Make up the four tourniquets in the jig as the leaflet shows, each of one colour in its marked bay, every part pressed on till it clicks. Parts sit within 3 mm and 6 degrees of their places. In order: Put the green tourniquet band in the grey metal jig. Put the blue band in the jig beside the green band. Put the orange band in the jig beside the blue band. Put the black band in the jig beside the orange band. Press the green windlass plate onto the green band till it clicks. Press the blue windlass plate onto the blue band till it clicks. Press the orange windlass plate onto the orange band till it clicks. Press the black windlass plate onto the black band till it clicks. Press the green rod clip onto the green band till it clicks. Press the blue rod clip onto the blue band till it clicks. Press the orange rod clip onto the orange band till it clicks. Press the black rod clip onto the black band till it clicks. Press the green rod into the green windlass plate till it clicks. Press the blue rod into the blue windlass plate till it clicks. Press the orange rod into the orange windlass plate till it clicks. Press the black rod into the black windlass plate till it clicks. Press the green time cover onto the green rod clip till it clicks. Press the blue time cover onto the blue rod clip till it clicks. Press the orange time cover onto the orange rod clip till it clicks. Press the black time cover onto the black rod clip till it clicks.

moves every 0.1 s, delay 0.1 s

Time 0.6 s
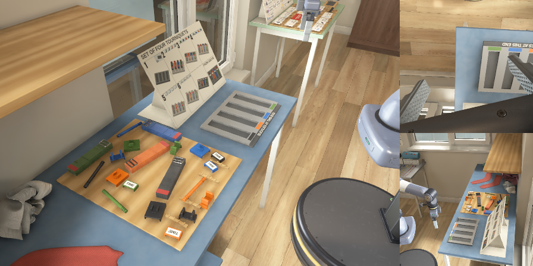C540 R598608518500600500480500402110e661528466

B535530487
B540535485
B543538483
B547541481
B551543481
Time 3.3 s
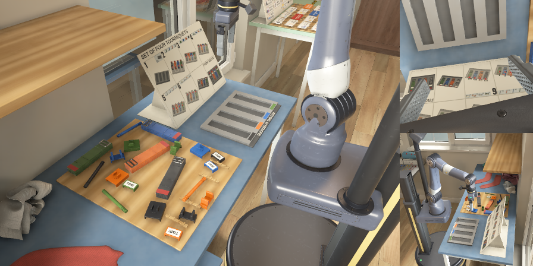C540 R526613495500600500462500408110e578533432

R501524500e499521501
R500523500e499521501
R500521500e500521500
R500521500e500520500
R501519500e500520500
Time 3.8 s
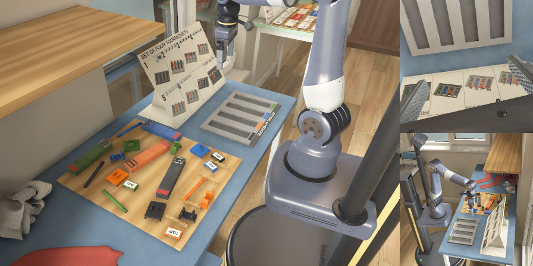C540 R526624495500600500462500408110e578542432

R501519500e500520500
R500519500e500520500
R500519500e500520500
R500518500e500520499
R501517500e501520499
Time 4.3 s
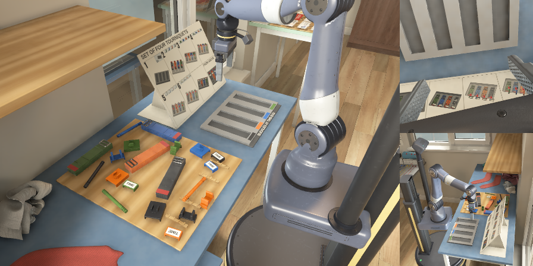C540 R526636495500600500462500408110e578555432

R501513499e501519499
R500506500e501511499
hold
hold
hold
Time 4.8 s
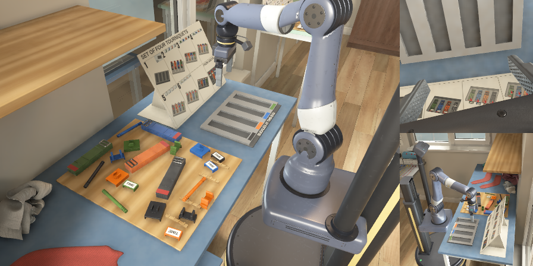C540 R526640495500600500462500408110e578560432

hold
R494502492499496501500
R486504484498491502500
R477506475496485503500
R470508468495480504460
R463510461494474506460
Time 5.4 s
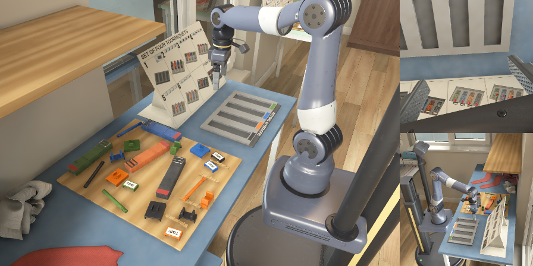C540 R518642487497600495478495403110e576561431

R459511457494471507460
R456511456494469509460
R455510457494469510460
R453510459495471511500
R452510460496473511500
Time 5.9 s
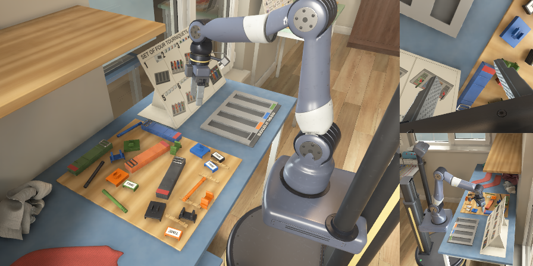C540 R495648465489598481534486407066e567563432

R451510462496475511500
R450510463497477511500
R448511466498480510500
R447511469498483509500
R445511472498487508500
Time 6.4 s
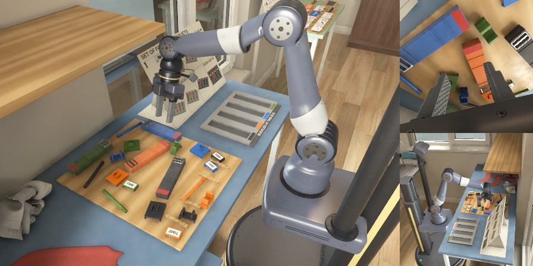C540 R470653447482594471569491429049e553568433

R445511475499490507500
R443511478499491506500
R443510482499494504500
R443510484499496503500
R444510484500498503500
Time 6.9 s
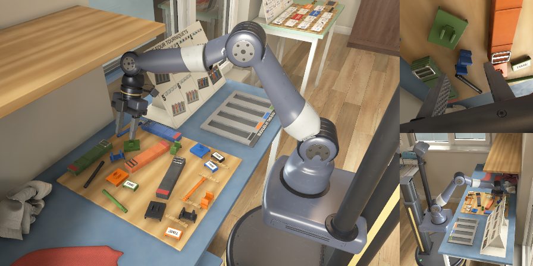C540 R436660433479591465583498445049e525588433

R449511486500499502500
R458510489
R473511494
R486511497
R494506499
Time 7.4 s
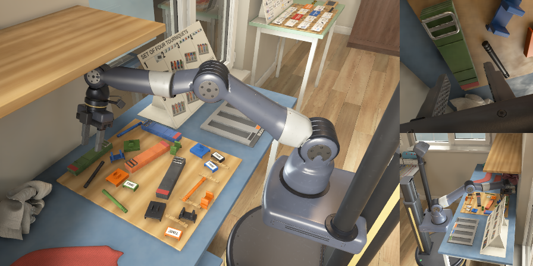C540 R414666427479591465584499446049e509611432

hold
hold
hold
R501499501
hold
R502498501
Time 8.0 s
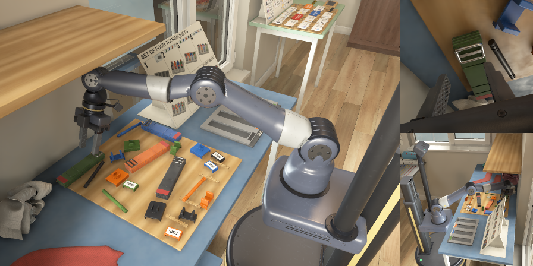C540 R413668427478591465584500446049e509612432

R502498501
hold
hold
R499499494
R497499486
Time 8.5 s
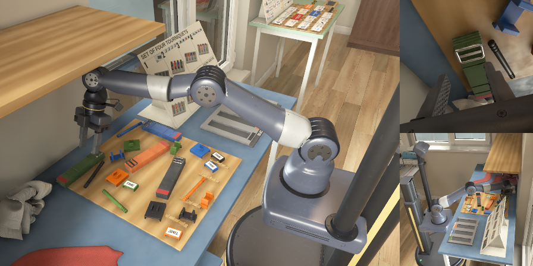C540 R413667427478591465584500446049e509612432

R494499478
R493500475
R494501479500501500500
R496500485
R498500493
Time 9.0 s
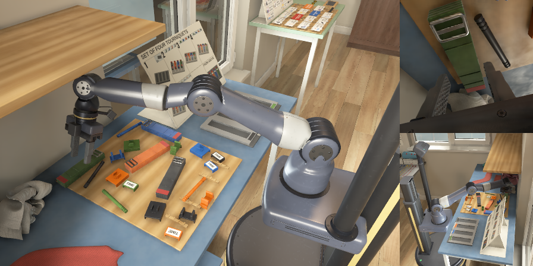C540 R409668416478591465584500445049e507616427

hold
hold
hold
R502505501500500501500
R503510502
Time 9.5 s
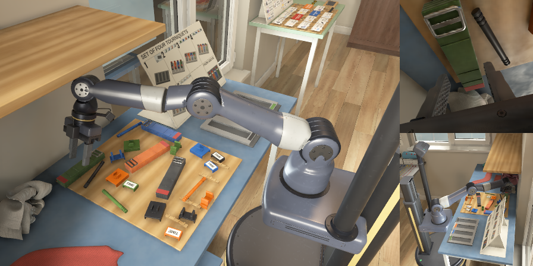C540 R409669415477591465584500445049e506616426

R503511502
R502510501
R501507500
R500505500
hold
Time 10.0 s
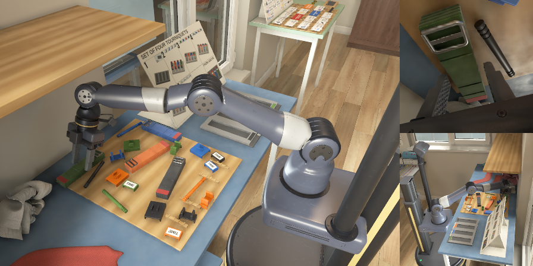C540 R409674415477591465584500445049e507616426

R501500501
R502499501500500501460
R502499501500500501460
R501499500500500500460
hold
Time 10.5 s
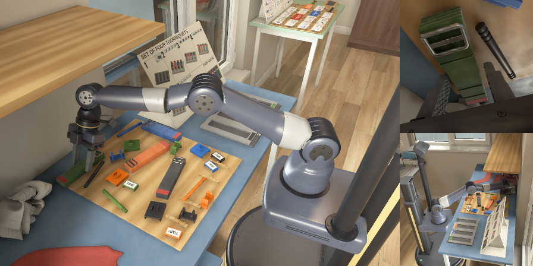C540 R409674415477591465584501445049e507615426

hold
R501499501499500500460
R501499501499500500462
hold
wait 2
R501490500
